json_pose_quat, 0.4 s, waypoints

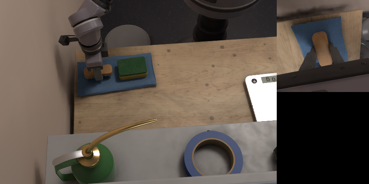R 646 -53 937, 0 0 -100, -64 -77 0, 35. Camera 1019 502 2010, -33 -33 -88, -66 75 -3
{"arm": {"position": [0.646, -0.053, 0.937], "rotation": [0.001, 0.940, -0.342, -0.002], "gripper": 0.035}}

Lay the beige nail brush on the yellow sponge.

{"arm": {"position": [0.646, -0.052, 0.935], "rotation": [0.001, 0.940, -0.342, -0.001], "gripper": 0.062}}
